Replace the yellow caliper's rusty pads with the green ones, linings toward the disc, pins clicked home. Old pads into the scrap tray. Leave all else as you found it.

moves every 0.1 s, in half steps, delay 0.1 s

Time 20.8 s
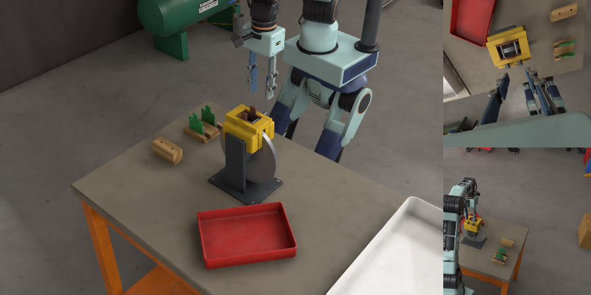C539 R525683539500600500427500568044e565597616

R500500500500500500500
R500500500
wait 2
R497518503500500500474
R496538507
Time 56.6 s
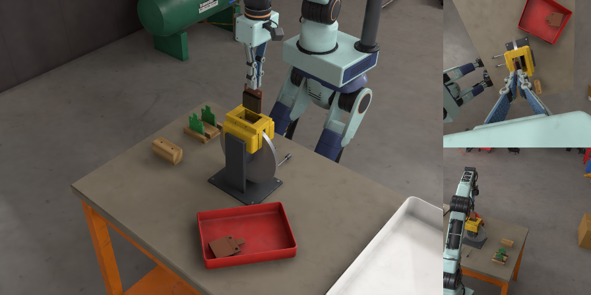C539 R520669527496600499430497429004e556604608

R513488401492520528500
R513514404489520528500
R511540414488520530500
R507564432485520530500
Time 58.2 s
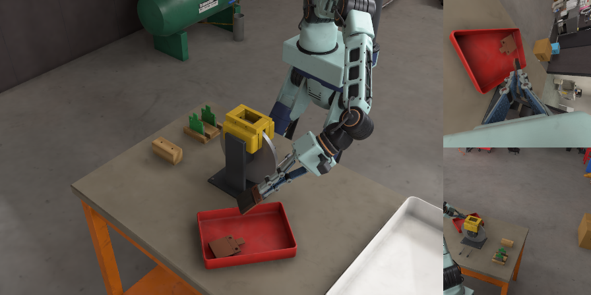C539 R525724482423562489439422489004e590645570

hold
hold
hold
hold
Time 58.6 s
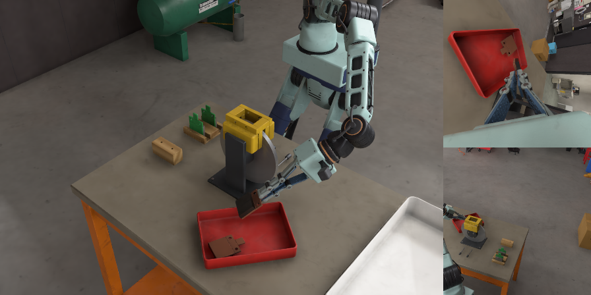C539 R525727482421560489440420491005e591648569

R500498500499500501500
hold
R500508500
R500524500
R501540499
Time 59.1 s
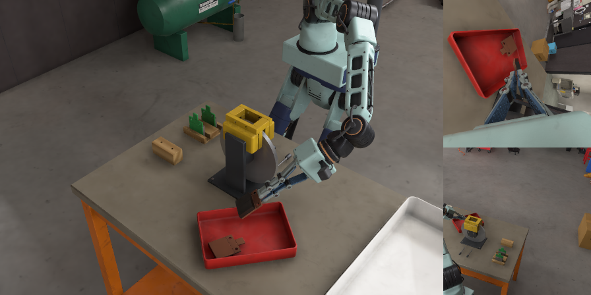C539 R525727482421560488440420491005e591648569

R501552499
R501550499
R500538500
R500524500
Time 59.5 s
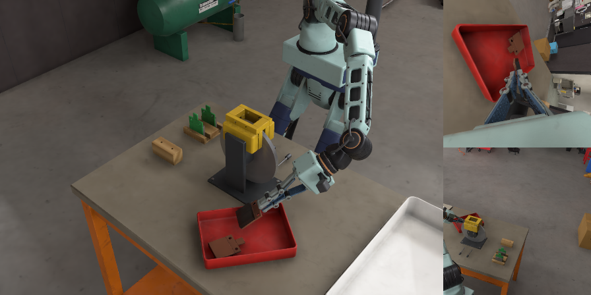C539 R525739481421560489441420491005e591657566

R500518500
R501512501
hold
hold
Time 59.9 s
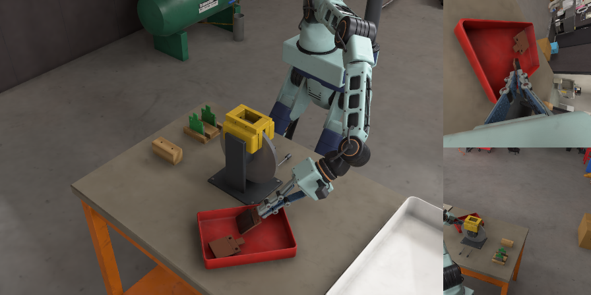C539 R525742481421560489440420491005e591659566

hold
hold
R500498500500500500528
hold
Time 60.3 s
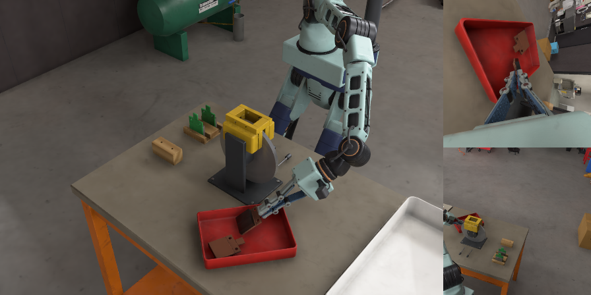C539 R525742481421560488440420491005e591659566

R500500500
hold
hold
hold
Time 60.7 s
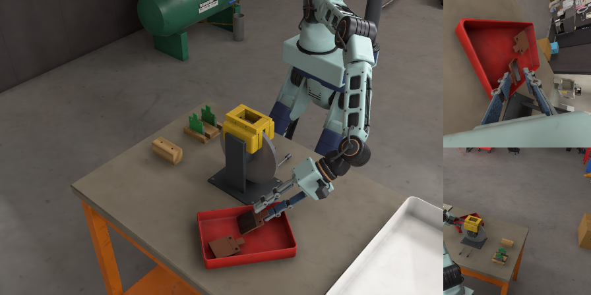C539 R525742481421560488440420491034e591659566

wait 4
R500502500
hold
hold
hold
R511488503
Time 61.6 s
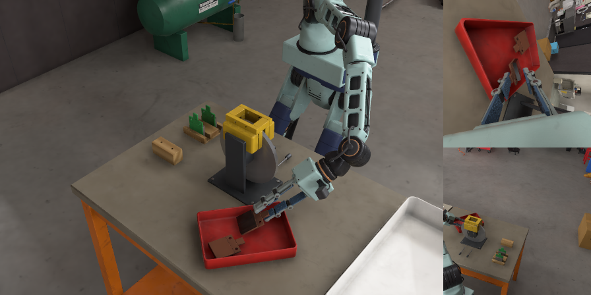C539 R525742481421560488440420491034e591659566

R524474504
R528462502
R524452504
R516432504500502500500
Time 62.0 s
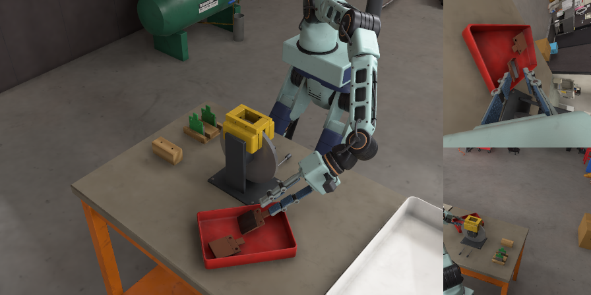C539 R530736482421560488440420491034e594655567

R504410504499504499516
R485404516493512493500
R466406529484522488500
R450416540477530483500
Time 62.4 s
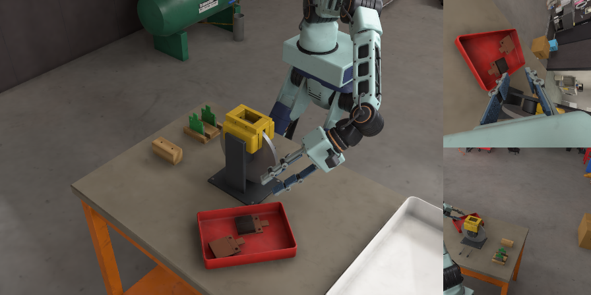C539 R529717484423563490437422499049e594642571

R440422548473536482500
R434426550471538481500
R434428550470538479500
R436432552471538478500
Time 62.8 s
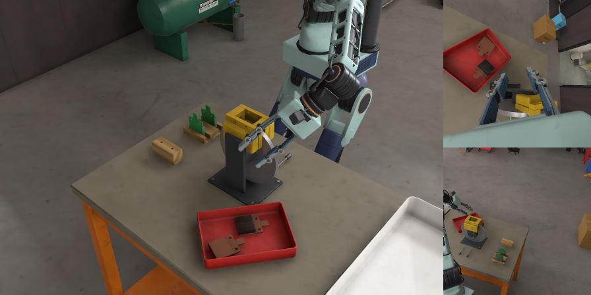C539 R514698496432573496431438536050e583623581

R437436556473542479500
R437448565473546479500
R440464573473548479500
R443480581473552479500
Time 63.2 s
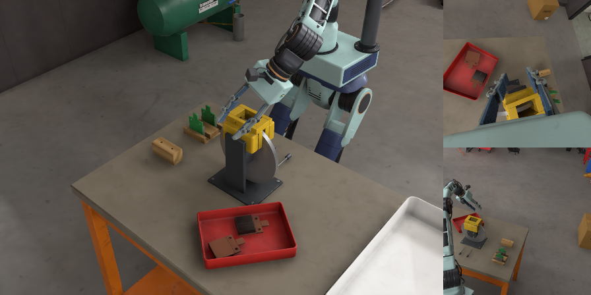C539 R502687508443582500438457566050e575616588

R449496584474554481500
R455510587477554481500
R459520591480554481500
R462530594481556479500
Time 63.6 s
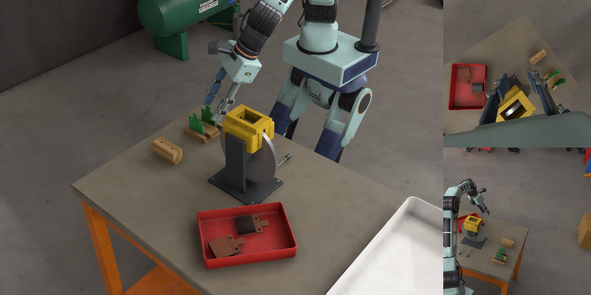C539 R491687527456590504466480592050e568609597

R467538594483554480500
R470546594486554480500
R472548592486554480500
R475554592487552482500
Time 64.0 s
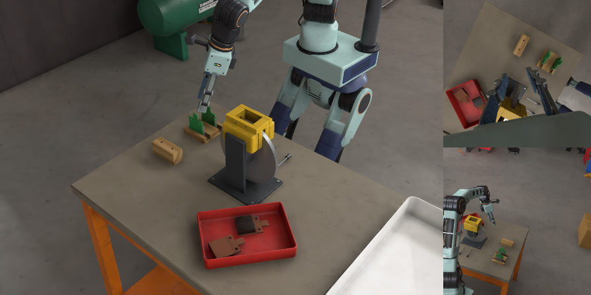C539 R484696548473596506506495600050e562605604

R477556592488550483500
R479558591490550482500
R480558587490548482500
R484558579490546485500
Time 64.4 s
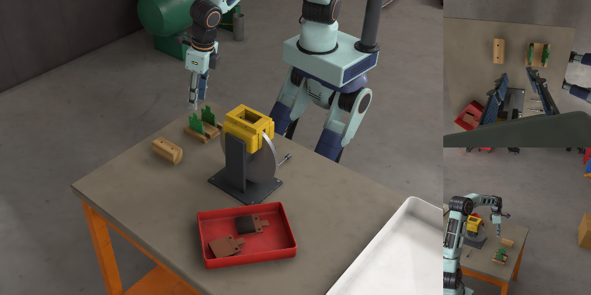C539 R479709568489599505543501590050e554604609

R487554574491540486500
R491540555494528489500
R492526534496518493500
R497510514500510497500
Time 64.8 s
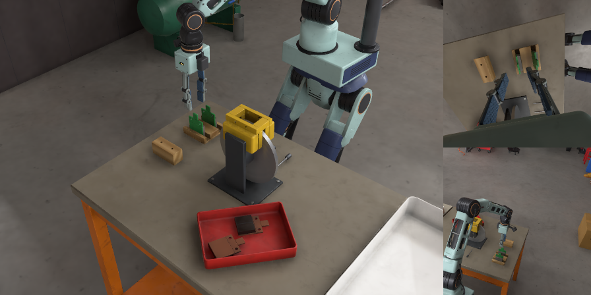C539 R476720582500600500566500575050e546606613

hold
R500500500
hold
hold
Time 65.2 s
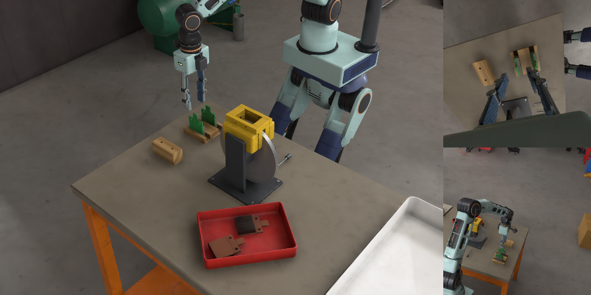C539 R476720583500600501567500574050e545606612

hold
hold
R501516499499500501470
R501532499
R500544500
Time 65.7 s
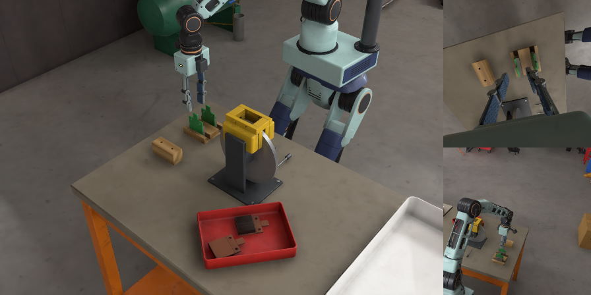C539 R476722583500600500567500574042e545607612

R500548500
R501540501
R501528501
R500518500
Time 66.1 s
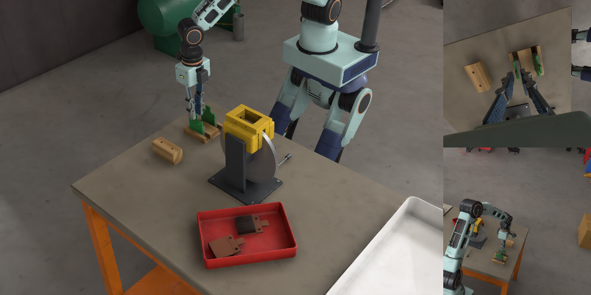C539 R476732583500600500567500574020e542610610

R500514500
hold
hold
R500500500499500499480
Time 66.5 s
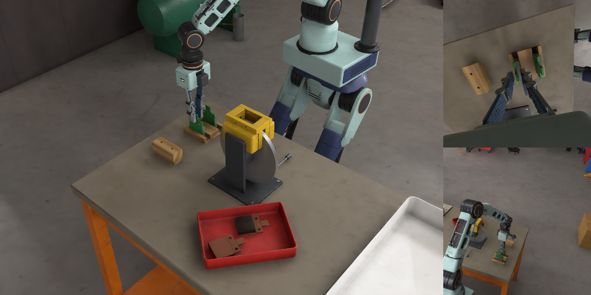C539 R476734583500600500567500574020e541611609

R500500500
R500500500500500500500
hold
hold
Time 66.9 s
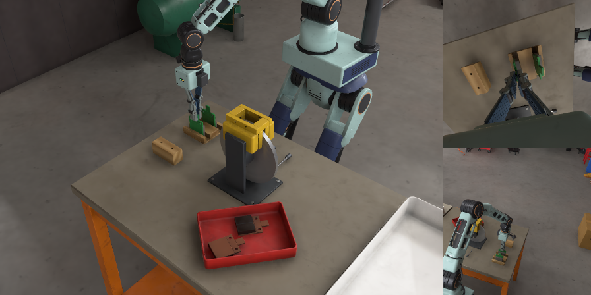C539 R476734583500600500567500574005e541611609

hold
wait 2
R500480500
R500458500
R500440500500498500500
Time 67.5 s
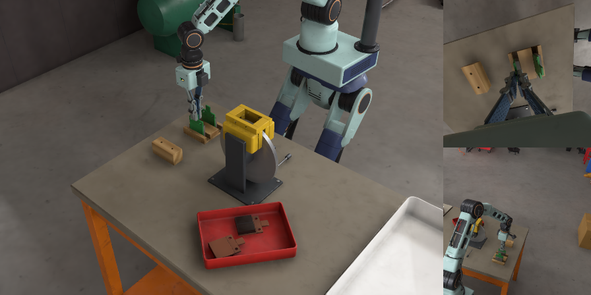C539 R476733583500600500567500574004e541611609

R501434496500492500500
R510434487500472500500
R519438477499450499500
R524440470499436499500
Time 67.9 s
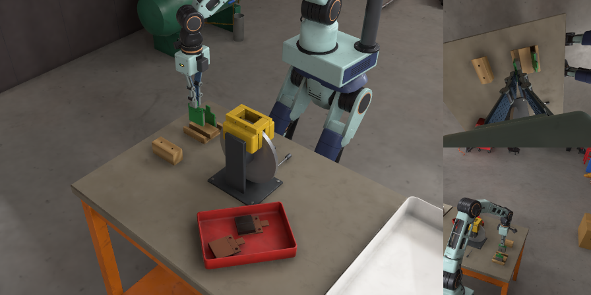C539 R477719582500600499560501580004e546605613

R524442470499432499500
R524442470497432500500
R525442469496432499500
R525442469497432497500
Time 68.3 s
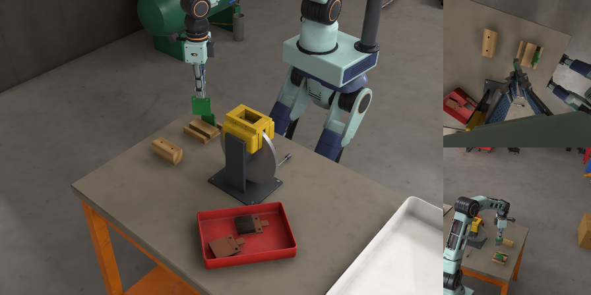C539 R483705574500600498507502600004e551600620

R526444467499432499500
R525446466497432500500
R529446464496432501500
R529448464496432501500
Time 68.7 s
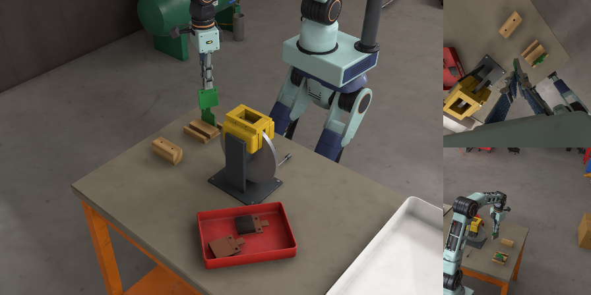C539 R488694568502600497462504592004e552598622

R531448463497430500500
R529450461497432500500
R529452461494432500500
R532452461494432500500
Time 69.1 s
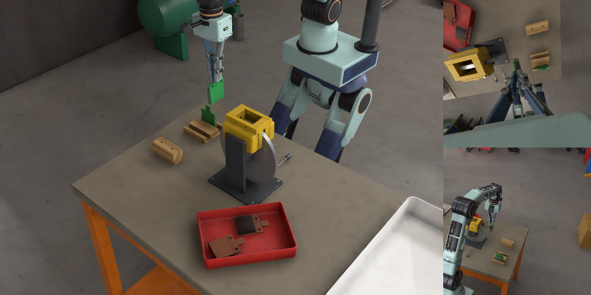C539 R495681559503600496417505555004e554597623

R533454460496432501500
R533458457496432501500
R533462457496432501500
R533468457494432500500
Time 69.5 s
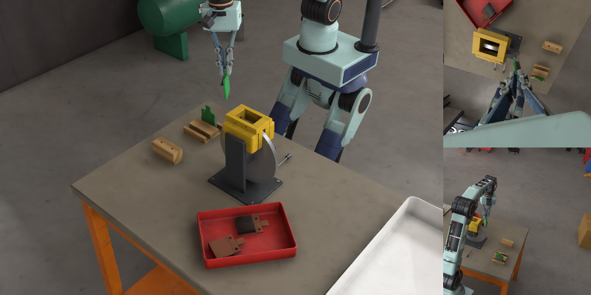C539 R502672551505600495401505512004e554597622

R538476456494432500500
R540482450494432503500
R542490448493434504500
R539498454493440502500
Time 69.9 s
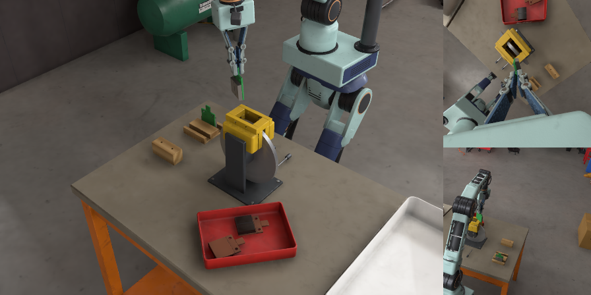C539 R510667541506600494408503460004e553599619

R531502463494450500500
R519512474497466500500
R512518484499480501500
R507522493
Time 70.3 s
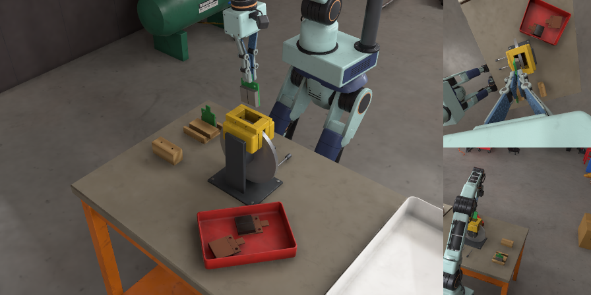C539 R517669532508599493431501428004e552602614

R503522500497498500500
R499514501
hold
hold
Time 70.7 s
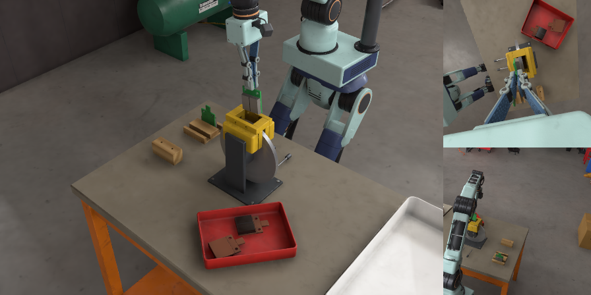C539 R517672532508599492433499426004e552601615

hold
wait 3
R501506499500502500500
R501514499
R501514499
